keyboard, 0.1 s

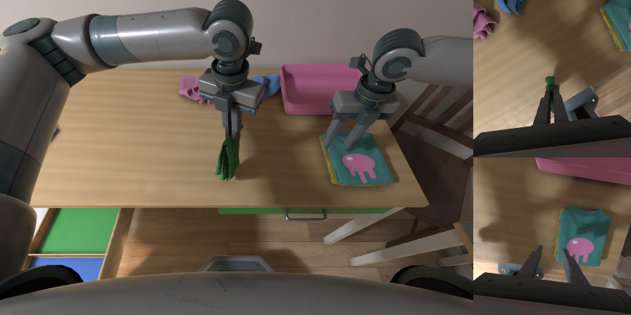R 286 474 356, 0 100 0, 100 0 0, 50. L -12 428 349, 0 100 0, 90 0 -43, 8. Base. Head 0 57. Camera 1373, 0 84 54, 100 0 0

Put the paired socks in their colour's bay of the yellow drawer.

L> a11 r1 s1 x1
